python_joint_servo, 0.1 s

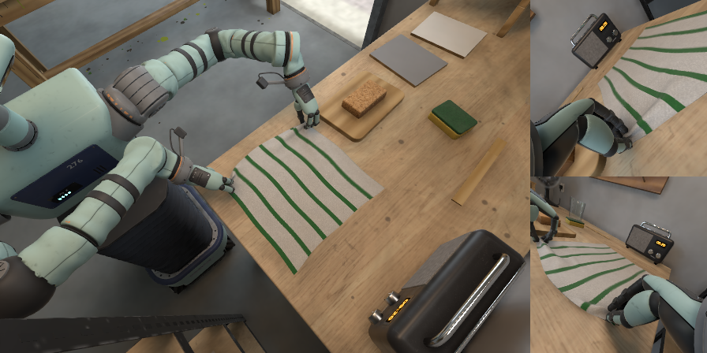R joints 121 3 -83 101 -156 87 -79, 337 271 15, -2 40 -92, 95 28 10, 0, tips 13 32 105, 18 43 106, 4 46 105. L joints -28 64 60 116 112 -90 23, 338 541 13, 0 0 -100, -100 3 0, 5, tips 12 -27 105, 17 -46 105, 4 -44 105. Torso joints 152. Camera 654 188 628, -39 24 -89, 65 76 -8
right.servo_j([2.119, 0.055, -1.443, 1.759, -2.731, 1.515, -1.381])
right.gripper.move(0.000)
right.move_thumb(0.013, 0.032, 0.105)
right.move_index(0.018, 0.043, 0.106)
right.move_middle(0.004, 0.046, 0.105)
left.servo_j([-0.487, 1.109, 1.049, 2.033, 1.947, -1.573, 0.401])
left.gripper.move(0.005)
left.move_thumb(0.012, -0.027, 0.105)
left.move_index(0.017, -0.046, 0.105)
left.move_middle(0.004, -0.044, 0.105)
torso.move(0.152)

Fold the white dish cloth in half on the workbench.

right.servo_j([2.115, 0.049, -1.446, 1.750, -2.730, 1.510, -1.382])
right.move_thumb(0.013, 0.035, 0.104)
right.move_index(0.018, 0.042, 0.105)
right.move_middle(0.004, 0.041, 0.105)
left.servo_j([-0.482, 1.104, 1.043, 2.029, 1.943, -1.568, 0.394])
left.gripper.move(0.000)
left.move_thumb(0.013, -0.029, 0.105)
left.move_index(0.017, -0.042, 0.105)
left.move_middle(0.004, -0.040, 0.105)
